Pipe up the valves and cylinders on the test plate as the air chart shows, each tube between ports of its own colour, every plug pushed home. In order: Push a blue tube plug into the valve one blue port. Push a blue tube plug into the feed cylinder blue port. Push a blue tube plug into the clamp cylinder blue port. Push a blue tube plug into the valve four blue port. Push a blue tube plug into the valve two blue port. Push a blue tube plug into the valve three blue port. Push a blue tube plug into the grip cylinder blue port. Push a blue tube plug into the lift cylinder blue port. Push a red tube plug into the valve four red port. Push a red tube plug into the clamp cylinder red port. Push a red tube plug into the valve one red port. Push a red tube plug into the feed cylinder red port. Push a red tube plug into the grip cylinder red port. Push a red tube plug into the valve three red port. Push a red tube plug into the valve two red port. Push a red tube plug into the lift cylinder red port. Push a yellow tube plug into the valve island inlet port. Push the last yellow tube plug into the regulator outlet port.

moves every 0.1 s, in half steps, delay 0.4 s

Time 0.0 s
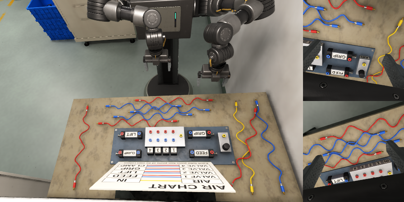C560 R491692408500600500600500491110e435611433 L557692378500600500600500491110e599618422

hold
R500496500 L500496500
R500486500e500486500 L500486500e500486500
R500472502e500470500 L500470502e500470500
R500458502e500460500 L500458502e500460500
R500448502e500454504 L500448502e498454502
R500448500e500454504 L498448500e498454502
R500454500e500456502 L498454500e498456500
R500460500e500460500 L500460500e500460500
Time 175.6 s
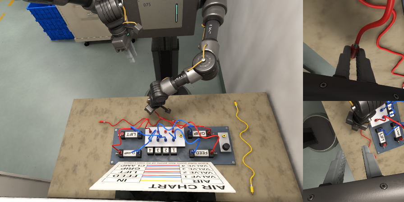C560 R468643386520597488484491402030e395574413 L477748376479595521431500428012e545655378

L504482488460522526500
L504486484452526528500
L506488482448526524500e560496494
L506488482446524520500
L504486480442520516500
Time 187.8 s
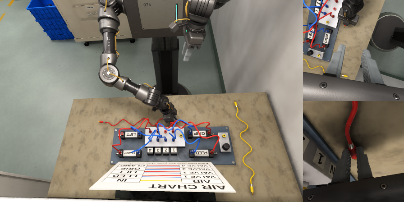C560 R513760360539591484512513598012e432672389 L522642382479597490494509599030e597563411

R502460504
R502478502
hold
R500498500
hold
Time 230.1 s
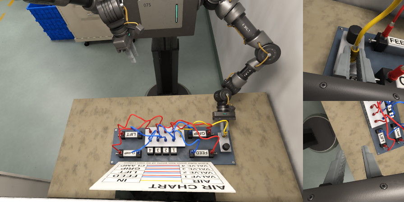C560 R470643386520597488483491402030e396574412 L577745329497541409400500503012e627677411

L500500498
L500502498498500500518
hold
L500504498500500500500
hold
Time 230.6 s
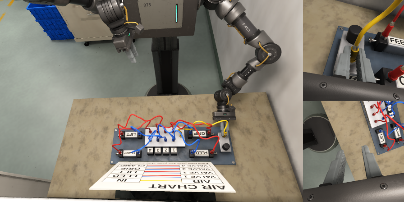C560 R470642386520597488483491402030e396574412 L577745329497542409400500503012e628676411

hold
hold
L500498506
L502490526
L506482550
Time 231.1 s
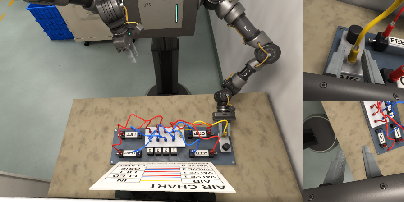C560 R470643386520597488483491402030e396574412 L577746328497541409400500503030e627677411

L506476576
L498470592500502500500e524502532
L470452578494516506500e520494524
L436438554490530512500
L414436530488542514500
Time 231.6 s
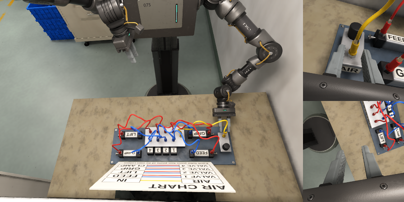C560 R469643386520597488483491402030e396574412 L577743336497541409400500503030e630676413

L404440516488550514500
L400438514488554514500e512458484
L400434518490556512500e508450476
L404430522492556508500e508442474
L412430524494556504500e510438478
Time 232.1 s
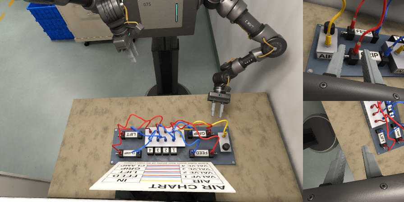C560 R469642386520597488483491402030e396574412 L564729351473535410404493526030e636673418

L416426530496556498500e512440486
L420424536498558494500
L434422542502556488500
L446418542502556482500
L458416540502554474500
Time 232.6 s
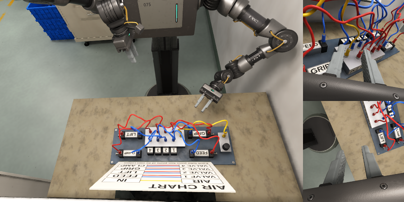C560 R470642386520597488483491402030e396574412 L539711356431525432428491569030e638661413

L472418536502552468500
L488416534500548462500e478374478
L500418534498540458500e470368484
L504418536498532452500
L506416536498524446500
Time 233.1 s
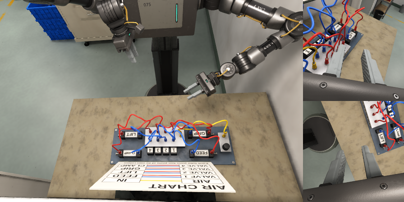C560 R470643386520597488483491402030e396574412 L524690367412538472469498595030e639639407

L508418530496512442500
L506416524496504442500e412344512
L502418522496496442500
L500422522498490448500
L498428520498490456500
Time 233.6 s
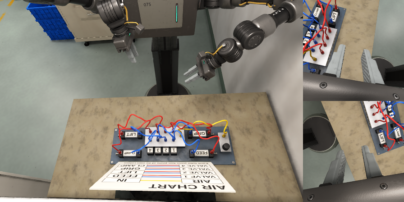C560 R470643386520597488483491402030e396574412 L524668376430571496499505600030e630605404

L498438514498490464500
L494454510498490476500
L492464508500492484500
L496482504
L498494502500500496500
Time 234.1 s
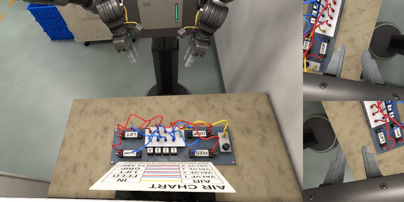C560 R469643386520597488483491402030e396574412 L524650381465593492498508600030e607570409

L500500500
hold
hold
hold
hold
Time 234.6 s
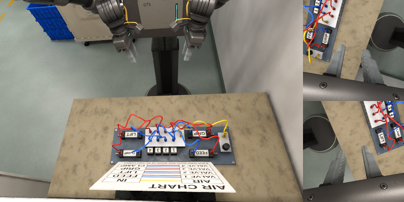C560 R469643386520597488483491402030e396574412 L523642383479597490494509599030e597561413

hold
hold
hold
hold
hold
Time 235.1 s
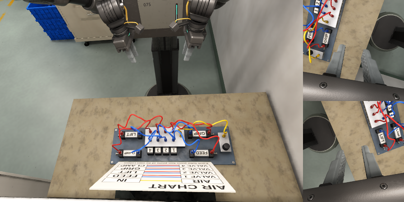C560 R469642386520597488483491402030e396574412 L523642383479597490494509599030e597561413

hold
hold
hold
hold
hold
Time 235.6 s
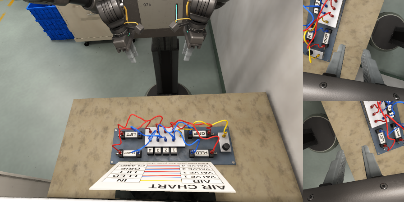C560 R470643386520597488483491402030e396574412 L523642383479597490494509599030e597561413

done
